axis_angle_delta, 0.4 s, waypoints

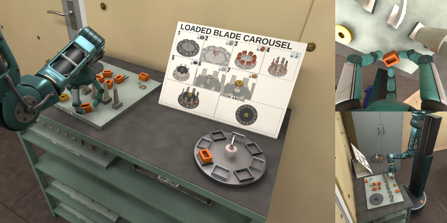R 398 48 45, 0 0 -100, -28 -96 0, 46, tips 0 -31 152, 27 16 153, -27 16 152. Base. Camera -165 -396 523, 77 22 -59, 30 -95 4

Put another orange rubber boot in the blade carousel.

rotation: -0.34 -0.74 -0.57 0.1; gripper: 3.9; thumb: 0.0 0.4 0.1; index: -0.5 -0.3 0.0; middle: 0.4 -0.3 0.0
base: 0.0 0.0 0.0
